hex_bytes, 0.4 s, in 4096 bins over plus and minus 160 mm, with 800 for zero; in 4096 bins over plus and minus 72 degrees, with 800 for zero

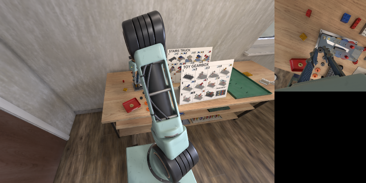R -8 503 579, -1 100 1, 67 0 74, 23. Base. Head -8 48. Camera 604, 0 74 67, 100 0 0

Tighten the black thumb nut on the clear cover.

8008008007F3807BAFECA800800800800800
